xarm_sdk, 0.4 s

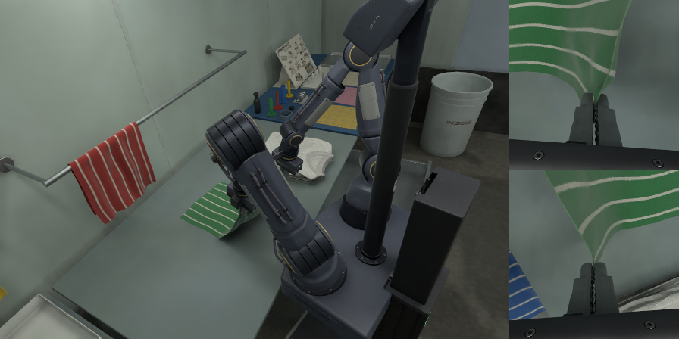R 374 -103 1004, 22 0 -98, 98 0 22, 2. L 373 126 1006, 22 0 -98, -98 0 -22, 3. Base. Camera -217 599 1772, 57 -54 -61, -74 -66 -11
right.set_servo_cartesian([373.9, -102.6, 1003.7, 167.2, 0.1, 89.9])
right.set_gripper_position(14)
left.set_servo_cartesian([372.9, 126.3, 1005.6, -167.4, 0.1, -90.1])
left.set_gripper_position(20)
base.move(0.0, 0.0, 0.0)

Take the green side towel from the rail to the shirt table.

right.set_servo_cartesian([339.8, -103.5, 971.8, 168.8, 0.0, 90.0])
right.set_gripper_position(3)
left.set_servo_cartesian([339.4, 125.6, 972.2, -169.0, 0.2, -90.0])
left.set_gripper_position(0)
